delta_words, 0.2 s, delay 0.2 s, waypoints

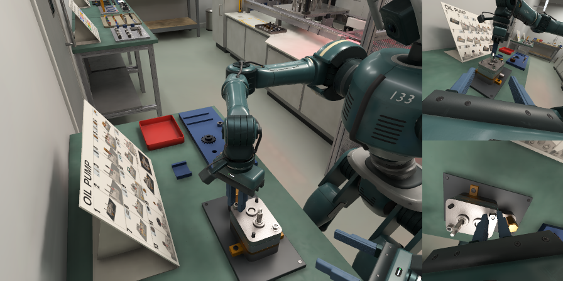R 52 526 486, 0 100 -1, -76 1 65, 19. L 222 493 333, -75 13 65, 66 1 75, 75. Base. Camera 631, -1 57 82, 100 2 0

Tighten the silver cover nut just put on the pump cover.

R down 1 ccw 9 close 13 L left 1 tipaway 0 B500500500
